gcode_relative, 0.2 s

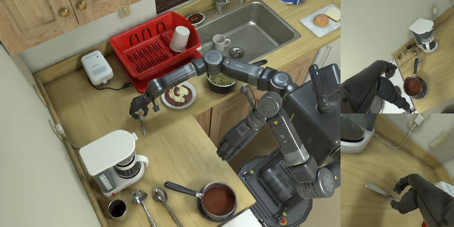R 598 -560 44, 0 0 -100, 94 -35 0, 24, tips 15 27 125, 23 66 125, 6 67 125, -10 40 66, -22 39 59. L 435 -41 420, 0 1 -100, -100 0 0, 96, tips 15 12 123, 21 -106 124, 4 -106 125, -13 -107 122, -28 -104 102. Camera 840 324 1485, -22 -48 -85, -86 50 -6

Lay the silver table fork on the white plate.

T1 G91 G1 X-1.1 Y0.1 Z-4.6 A0.0 B0.0 C0.5 S24.4
